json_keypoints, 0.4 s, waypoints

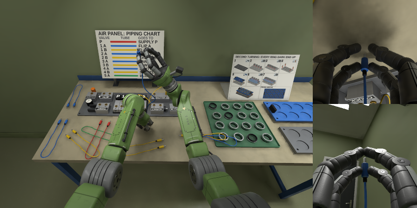R 644 46 467, 17 63 76, 95 -32 6, 0, tips 19 -7 146, 18 5 146, -18 12 146, -18 -12 147. L 637 68 29, 24 -13 -96, 50 87 1, 10, tips 18 12 147, 18 -14 146, -18 -13 147, -18 13 147. Base. Head 0 46. Camera 116 0 744, 70 0 -72, 0 -100 0
{"right": {"points": [624.4, -29.1, 375.3, 634.9, 49.1, 466.3, 653.9, 42.7, 467.4], "thumb": [18.6, -7.4, 146.1], "index": [18.4, 5.5, 145.8], "middle": [-18.4, 11.6, 146.5], "ring": [-18.4, -12.2, 146.8]}, "left": {"points": [608.3, 83.0, 144.6, 644.1, 80.5, 29.1, 629.2, 54.8, 28.9], "thumb": [18.4, 12.0, 146.8], "index": [18.4, -13.7, 146.5], "middle": [-18.4, -13.3, 146.8], "ring": [-18.4, 13.4, 146.8]}, "base": [0.0, 0.0, 0.000], "head": [0.000, 0.798]}

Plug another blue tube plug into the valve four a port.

{"right": {"points": [624.5, -29.3, 375.4, 635.0, 49.0, 466.3, 654.0, 42.6, 467.4], "thumb": [18.6, -4.8, 145.1], "index": [18.4, 1.2, 143.8], "middle": [-18.4, 6.1, 144.6], "ring": [-18.4, -5.9, 144.7]}, "left": {"points": [608.3, 83.0, 144.6, 641.7, 76.3, 29.1, 631.7, 59.0, 28.9], "thumb": [18.4, 4.2, 146.8], "index": [18.4, -5.7, 146.5], "middle": [-18.4, -12.8, 146.2], "ring": [-18.4, 13.0, 146.2]}}
